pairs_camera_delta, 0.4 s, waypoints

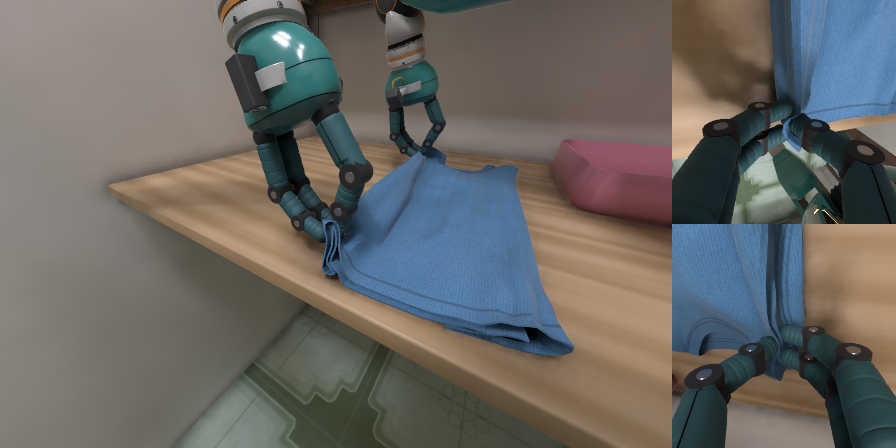R 165 -153 463, 31 76 56, -82 -8 57, 0, tips 0 -13 146, 12 5 146, -12 3 147. L -8 -2 217, 28 91 32, 79 -3 -61, 0, tips 0 12 145, 12 -2 147, -12 -2 145. Base. Head -3 30. Camera 946, 0 -87 -50

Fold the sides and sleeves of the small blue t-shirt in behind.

R: position x=-12 y=+1 z=+14 rotation rx=-2.1 ry=+0.3 rz=-0.4 thumb thumb_x=+0 thumb_y=+16 thumb_z=-7 index index_x=+0 index_y=-10 index_z=-4 middle middle_x=+0 middle_y=-12 middle_z=-6 | L: position x=-13 y=+1 z=+11 rotation rx=+0.0 ry=+0.3 rz=-0.4 thumb thumb_x=+0 thumb_y=-13 thumb_z=-6 index index_x=+0 index_y=+11 index_z=-5 middle middle_x=+0 middle_y=+7 middle_z=-3 | base forward=+0 left=+0 turn_left=+0.0
